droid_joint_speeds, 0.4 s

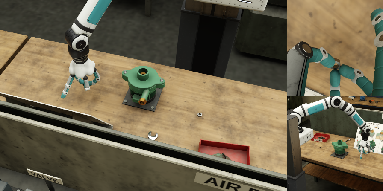R joints 43 67 72 0 41 -115, 524 -433 45, 0 0 -100, 31 95 0, 13, tips 0 -14 133, 89 -29 145, 9 12 133, -8 11 132, -100 -32 140. Torso joints 830. Base. Camera 1366 54 1090, -62 -17 -76, -27 96 1

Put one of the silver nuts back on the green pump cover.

[-0.01, -0.47, 0.30, 0.00, 0.16, -0.27, 1.00, 0.000, 0.000, 0.000, 0.000, 0.000, 0.000, 0.000, 0.000, 0.000, 0.000, 0.000, 0.000, 0.000, 0.000, 0.000, 0.000, 0.000, 0.000, 0.000]
